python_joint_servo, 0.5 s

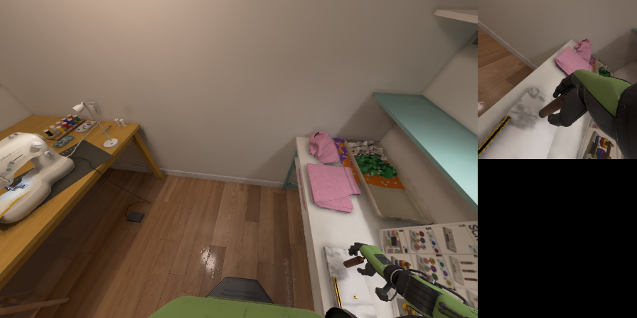R joints -53 71 104 -13 68, 283 -433 862, 1 -1 -100, 100 5 1, 38, tips 15 20 124, 24 73 125, 6 74 125, -10 41 66. Torso joints 823. Base. Head 5 48. Camera 129 6 1576, 67 6 -74, 9 -100 0
arm.servo_j([-0.927, 1.233, 1.821, -0.228, 1.187])
arm.gripper.move(0.038)
arm.move_thumb(0.015, 0.020, 0.124)
arm.move_index(0.024, 0.073, 0.125)
arm.move_middle(0.006, 0.074, 0.125)
arm.move_ring(-0.010, 0.041, 0.066)
torso.move(0.823)
base.move(0.000, 0.000, 0.000)
head.move(0.086, 0.837)

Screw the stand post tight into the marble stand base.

arm.servo_j([-0.926, 1.232, 1.822, -0.230, 1.188])
arm.gripper.move(0.020)
arm.move_thumb(0.015, 0.029, 0.124)
arm.move_index(0.023, 0.065, 0.125)
arm.move_middle(0.006, 0.066, 0.125)
arm.move_ring(-0.010, 0.040, 0.066)
head.move(0.087, 0.840)
